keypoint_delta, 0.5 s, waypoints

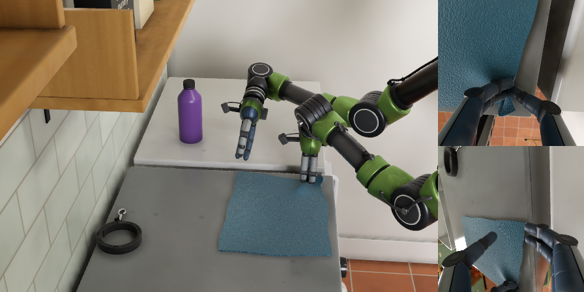R 52 908 1585, -22 80 -56, 9 58 81, 45, tips 0 -32 146, 12 30 147, -12 31 147. L 228 952 1524, -3 100 -2, 14 2 99, 0, tips 0 3 141, 12 -4 144, -12 -14 145. Camera 970, -1 49 87, 100 1 0

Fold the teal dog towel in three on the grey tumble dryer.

R501500499499497498500503505t500500500i500500500m500500500 L500475495500500500500500500t500494499i500505498m500505499
